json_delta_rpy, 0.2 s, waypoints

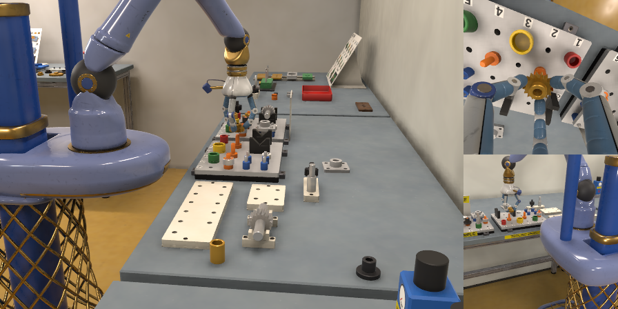R 387 259 84, 0 0 -100, 19 98 0, 37, tips 0 -31 147, 22 11 146, -22 11 146. Base. Camera 578 -1182 446, -14 94 -30, 99 14 -1

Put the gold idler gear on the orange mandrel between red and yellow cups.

{"arm": {"position": {"x": 0.7, "y": -0.7, "z": -1.3}, "rotation": {"roll": -0.4, "pitch": 0.3, "yaw": 0.5}, "grip": 0.16, "thumb": {"thumb_x": 0.0, "thumb_y": 19.2, "thumb_z": -7.8}, "index": {"index_x": -11.0, "index_y": -15.0, "index_z": -7.0}, "middle": {"middle_x": 9.8, "middle_y": -12.2, "middle_z": -5.7}}, "base": {"forward": 0.0, "left": 0.1, "turn_left": 0.0}}
